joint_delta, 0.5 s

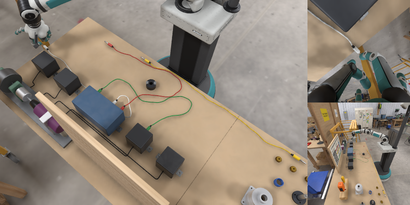R joints 34 67 36 -15 70 67, 674 -480 64, -3 -27 -96, -10 -96 27, 158, tips 0 28 98, 16 -5 146, 69 96 129, -69 95 130, -16 -5 146. Torso joints 673. Base. Camera 1000 504 1008, -38 -29 -88, -63 78 1

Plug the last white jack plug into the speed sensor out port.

R500526502490478534500t500500501i501500500m499499501r500499500l500500500 B500500500
